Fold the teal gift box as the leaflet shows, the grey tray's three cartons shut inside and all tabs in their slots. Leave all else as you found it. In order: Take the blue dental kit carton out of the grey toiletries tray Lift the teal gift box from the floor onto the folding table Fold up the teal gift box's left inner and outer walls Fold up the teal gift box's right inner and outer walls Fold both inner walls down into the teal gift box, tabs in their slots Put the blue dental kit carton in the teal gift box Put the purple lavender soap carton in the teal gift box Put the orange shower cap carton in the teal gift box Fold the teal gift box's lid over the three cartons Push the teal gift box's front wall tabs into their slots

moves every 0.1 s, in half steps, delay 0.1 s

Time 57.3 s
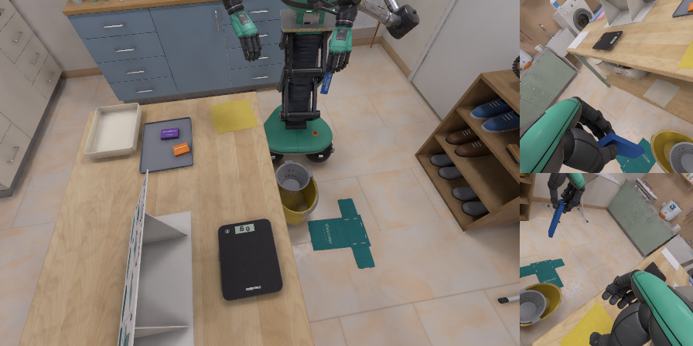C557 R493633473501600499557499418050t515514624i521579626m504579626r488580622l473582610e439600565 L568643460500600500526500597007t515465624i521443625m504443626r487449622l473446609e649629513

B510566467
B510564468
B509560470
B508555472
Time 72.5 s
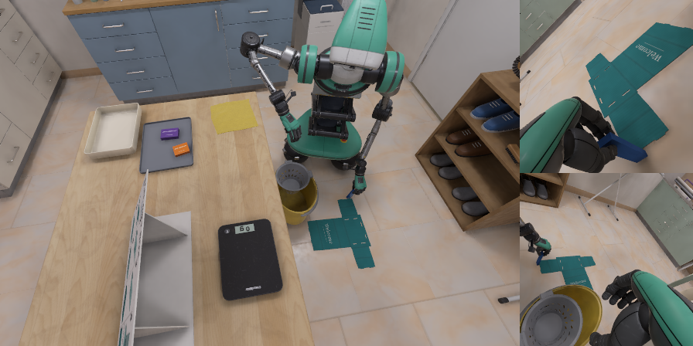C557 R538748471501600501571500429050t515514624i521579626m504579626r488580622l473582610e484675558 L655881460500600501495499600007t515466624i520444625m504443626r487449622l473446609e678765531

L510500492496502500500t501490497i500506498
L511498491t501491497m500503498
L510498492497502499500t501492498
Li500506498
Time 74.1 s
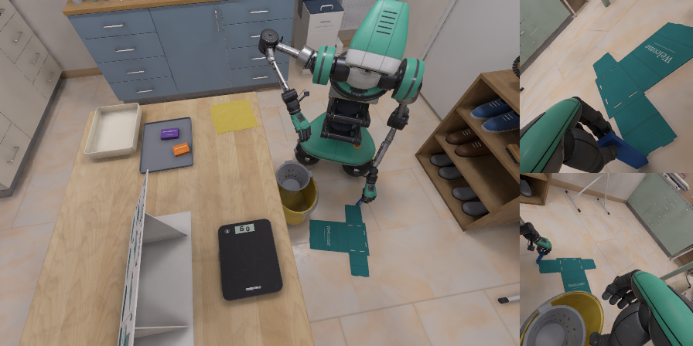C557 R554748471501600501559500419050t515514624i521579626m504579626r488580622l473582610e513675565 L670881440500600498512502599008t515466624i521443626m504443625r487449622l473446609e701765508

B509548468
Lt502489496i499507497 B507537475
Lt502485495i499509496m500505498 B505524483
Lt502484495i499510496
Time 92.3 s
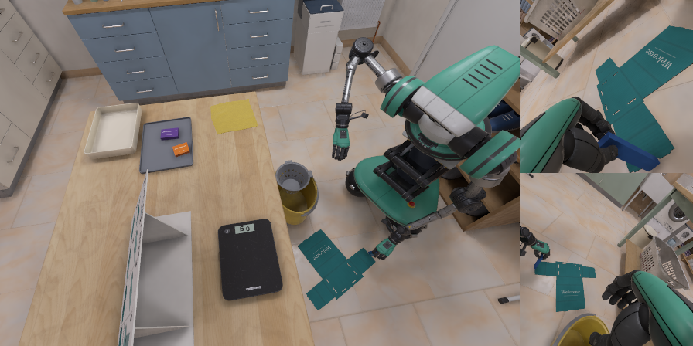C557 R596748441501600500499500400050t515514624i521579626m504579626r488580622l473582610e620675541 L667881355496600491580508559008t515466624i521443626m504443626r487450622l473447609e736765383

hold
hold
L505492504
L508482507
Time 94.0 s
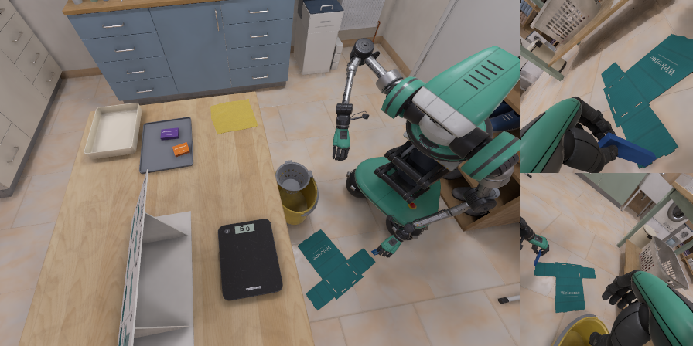C557 R598748438501600500497500400050t515514624i521579626m504579626r488580622l473582610e623675537 L670870353496600491581508558008t515466624i521443625m504443625r487450622l473447609e750761378

B513543482
B515550479
B517556477
B518561475
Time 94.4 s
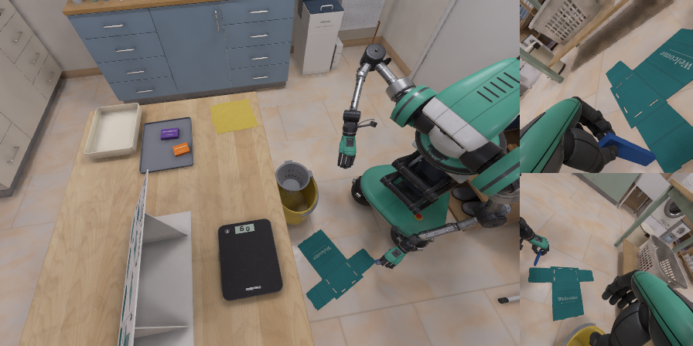C557 R603748425501600500491500400050t515514624i521579626m504579626r488580622l473582610e635675522 L671870335496600491585508553008t515466624i521443625m504443625r487450622l473447609e751761356

B520564473
B520566473
B520566473
B520564474
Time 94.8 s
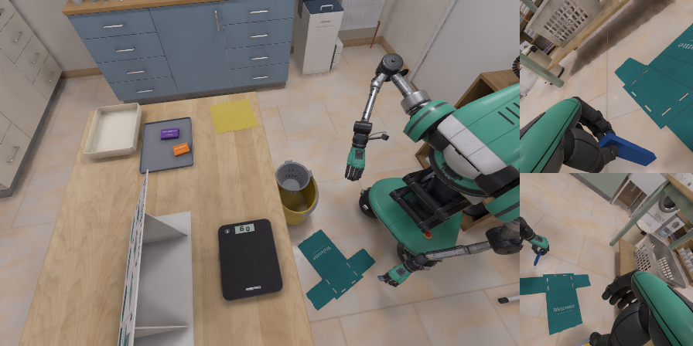C557 R610748406501600500483500401050t515514624i521579626m504579626r488580622l473582610e649675501 L669870312495600492589508546008t515466624i521443625m504443625r487450622l473447609e752761326

B519560475
B517555477
B515549480
B512541483
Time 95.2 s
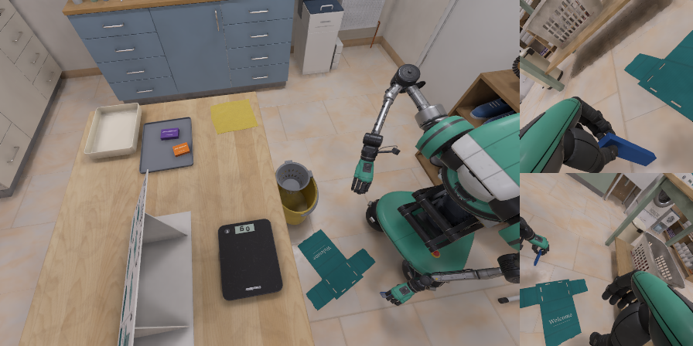C557 R613748390501600500477500403050t515514624i521579626m504579626r488580622l473582610e659675482 L667870292494600492591508540008t515466624i521443625m504443625r487450622l473447609e750761300

B509532486
B506522491
B504512495
B501506494
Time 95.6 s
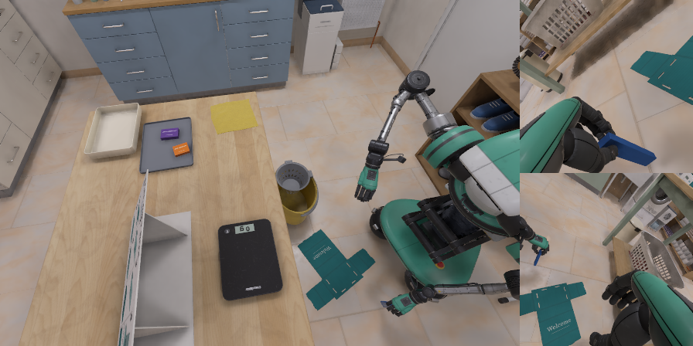C557 R615748383501600500474500403050t515514624i521579626m504579626r488580622l473582610e663675474 L665870283494600493593508537008t515466624i521443625m504443625r487450622l473447609e748761289

B499508484
B497515469
B497523454
B496529442
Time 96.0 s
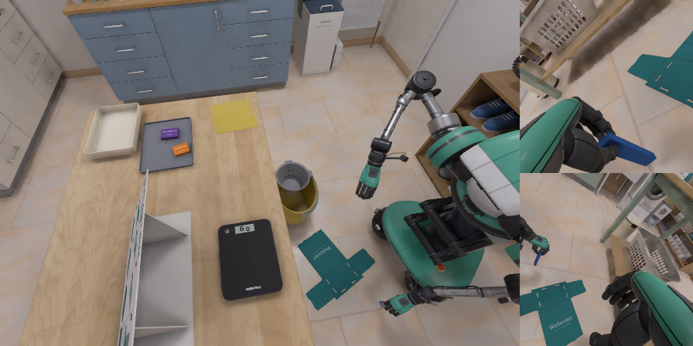C557 R619748388501600500466500406050t515514624i521579626m504579626r488580622l473582610e675675474 L661870284494600493595508529008t515466624i521443625m504443625r487450622l473447609e744761283

B496532434
B496533431
B497532434
B497529441
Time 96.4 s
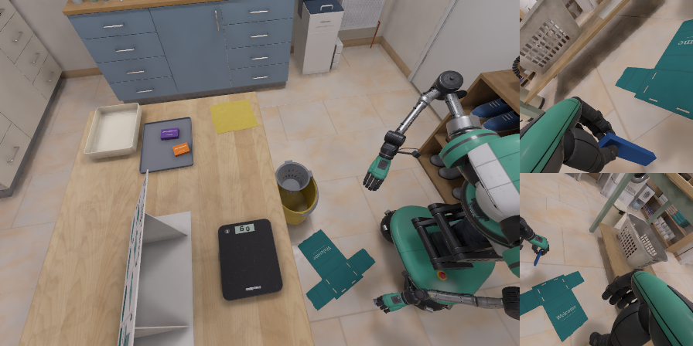C557 R632748399501600500448500415050t515514624i521579626m504579626r488580622l473582610e703675472 L652870289492600494599508509008t515466624i521443625m504443625r487450622l473447609e734761271

B497524452
B498517466
B499508483
B499504490
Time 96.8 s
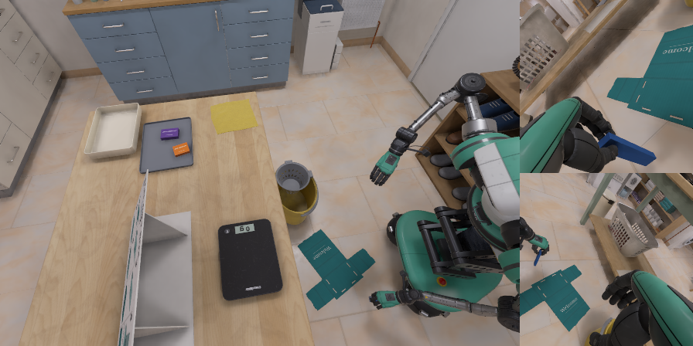C557 R639748403501600500439500421050t515514624i521579626m504579626r488580622l473582610e718675469 L648870292492600495600508499008t515466624i521443625m504443625r487450622l473447609e727761265

B499506482
B499512467
B499517454
B498521443
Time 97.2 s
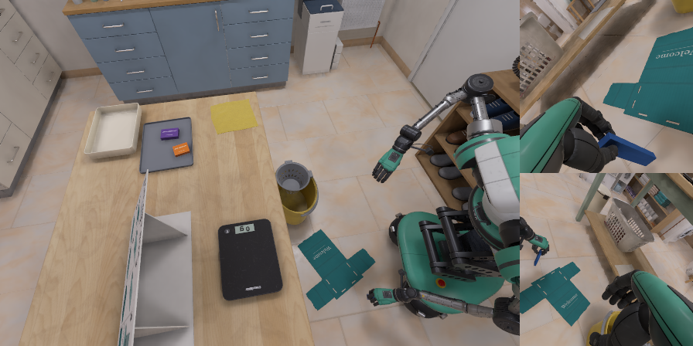C557 R646748409501600499431500428050t515514624i521579626m504579626r488580622l473582610e729675466 L643870297491600496599508488008t515466624i521443625m504443625r487450622l473447609e720761263

B498524434
B499526429
B499526427
Lt501489496m501503499 B499525430
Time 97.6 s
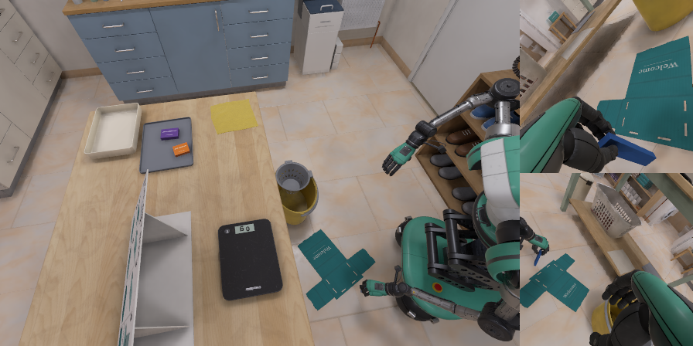C557 R660748417501600499419500442050t515514624i521579626m504579626r488580622l473582610e755675457 L636870308491600498595508470008t515466624i521443625m504443625r487450622l473447609e705761260

B499523437
B498519446
Lt501487496i499507498 B498514458
Lt501484495i499508497m500504498 B499509473
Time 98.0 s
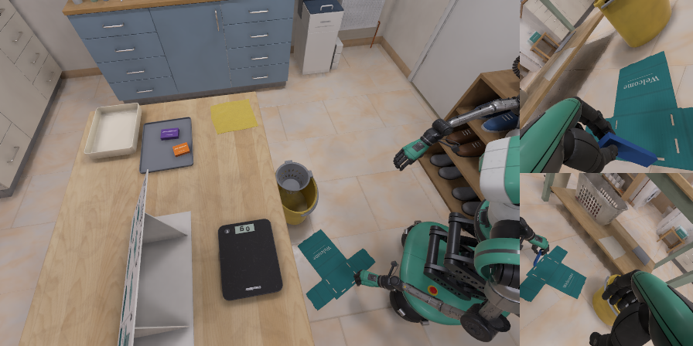C557 R674748422500600499410500456050t515514624i521579626m504579626r488580622l473582610e774675446 L633870318490600499589508455008t515466624i521443626m505443625r487450622l473447609e692761260

B500506488
Lt501485495 B498510499
B494522505
B491536508
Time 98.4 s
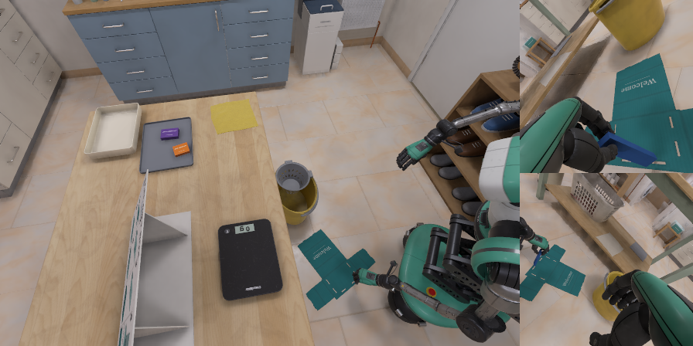C557 R674748418500600499410500457050t515514624i521579626m504579626r488580622l473582610e774675440 L631870315490600499588508454007t515465624i521443625m505443625r487450622l473447609e690761255

B489544509
B489544509
B491537508
B494524505
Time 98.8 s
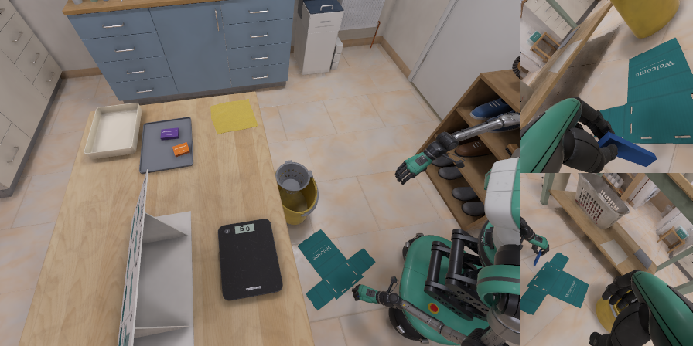C557 R667748398501600500411500455050t515514624i521579626m504579626r488580622l473582610e766675423 L626870294490600499589508456007t515465624i521443625m505443625r487450622l473447609e686761236

Lt501486496
hold
hold
Lt501487496i500507498m500504499
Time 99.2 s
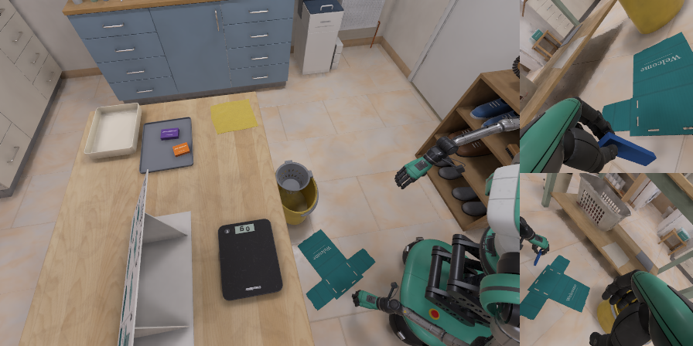C557 R666748396501600499411500454050t515514624i521579626m504579626r488580622l473582610e765675421 L626870291490600499589508456007t515466624i521443625m505443625r487450622l473447609e686761234

Lt501488496
Lt501489497
Lt501491497i499506498
Lt501492498m500504499
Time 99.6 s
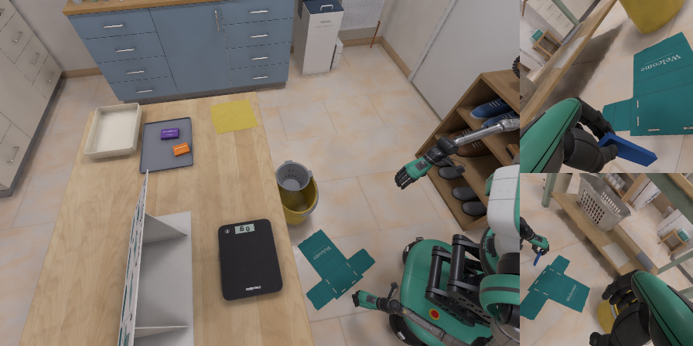C557 R666748396501600499411500454050t515514624i521579626m504579626r488580622l473582610e765675421 L626870291490600499590508456008t515466624i521443626m504443626r487450622l473447609e686761233

Lt501493498i500505499m500503499
Li500504499
L501500502500502500500t500494498m500502499
L505504509500512504500t500495499i500503499
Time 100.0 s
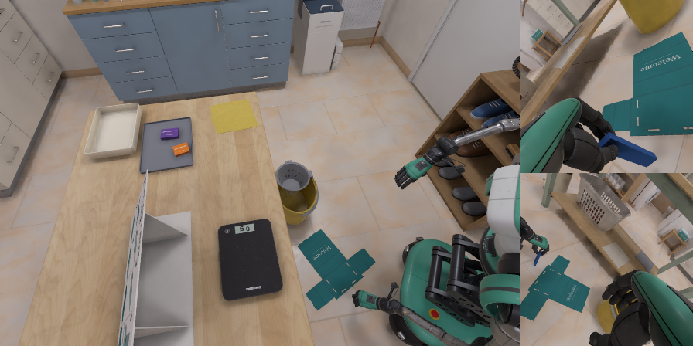C557 R666748396501600499411500454050t515514624i521579626m504579626r488580622l473582610e765675421 L626870291490600499589508456008t515467625i521443626m504443626r487450622l473447609e686761234

L507506517500522509500t500496499
L510508522499528510500
L512510525500532512500m500501499
L515510528500534512500
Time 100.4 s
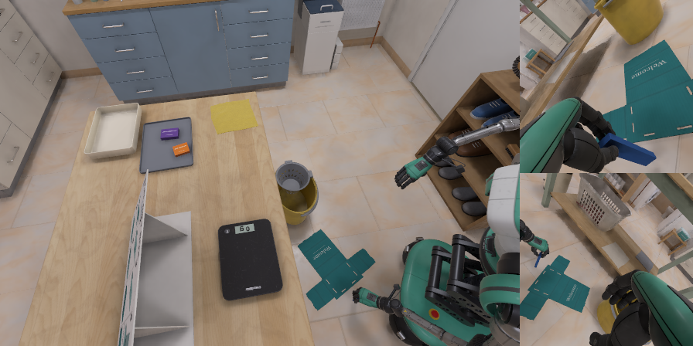C557 R666748396501600499411500454050t515514624i521579626m504579626r488580622l473582610e765675421 L628872296483599501578514439009t515467625i521443626m504443626r487450622l473447609e686762236

L513510527500534512500
L510510526500534512500t500494498
L511514524500532512500t500493498m500502500
L511518519499524507500t501492498
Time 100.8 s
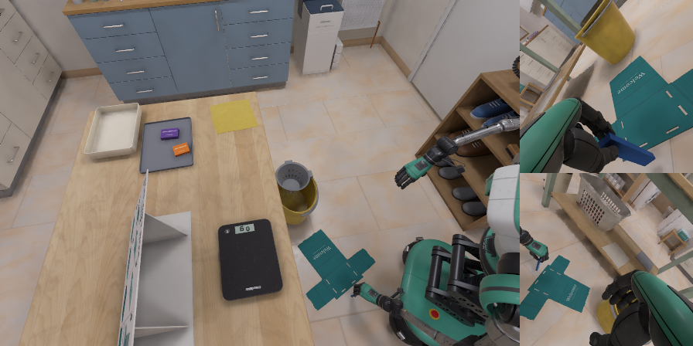C557 R666748396501600499411500454050t515514624i521579626m504579626r488580622l473582610e765675421 L630874302475597506559520422009t515467624i521443626m504443626r487450622l473447609e676763236

L506522511500516504500t501491497i499504498m500503499
L503526505t501492498
L499524503
L500516500500500500500t501491497i500506498
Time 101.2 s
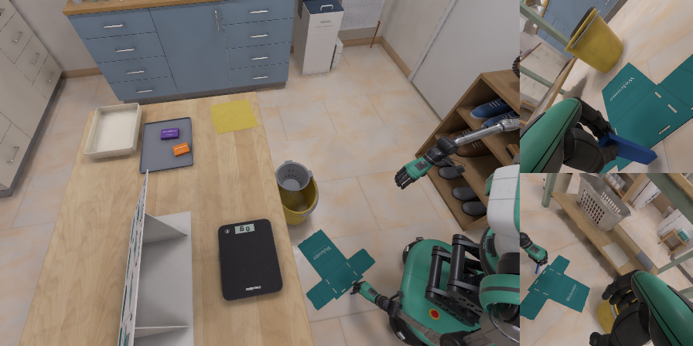C557 R666748396501600499411500454050t515514624i521579626m504579626r488580622l473582610e765675421 L631879304474596508553521418008t515466624i520443625m504443626r487450622l473447609e669764242

L499510498t501489496m500503498
L500504500
Lt501488497i500507498m500504499
Lt501485495i499509497m500505498
